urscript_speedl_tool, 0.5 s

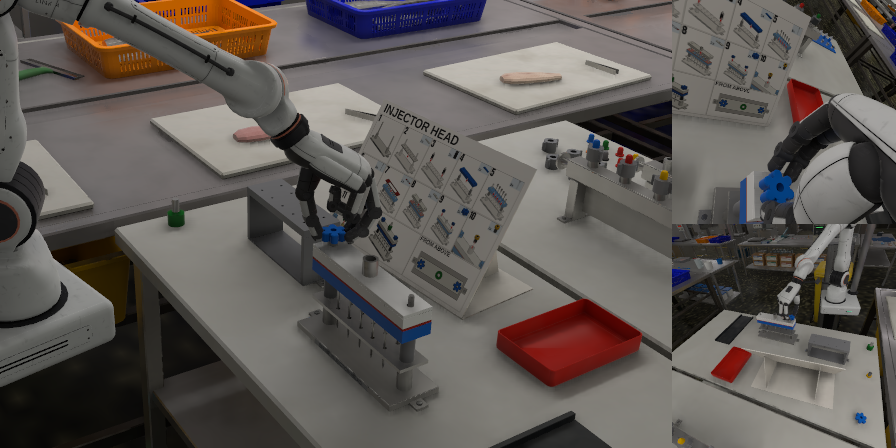R 29 764 1450, 0 100 1, 100 0 10, 32, tips 21 37 176, 34 89 179, 9 90 178, -15 60 80, -31 59 73. Base. Camera 1811, 2 46 89, 100 -4 0

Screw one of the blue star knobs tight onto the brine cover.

speedl(in_tool([-0.003, 0.001, -0.001, 0.00, 0.00, 0.71]), a=5)
rq_move(223)
set_thumb([0.000, 0.000, 0.000])
set_index([0.000, 0.000, 0.000])
set_middle([0.000, 0.000, 0.000])
set_ring([0.000, 0.000, 0.000])
set_little([0.000, 0.000, 0.000])
set_base([0.000, 0.000, 0.000])
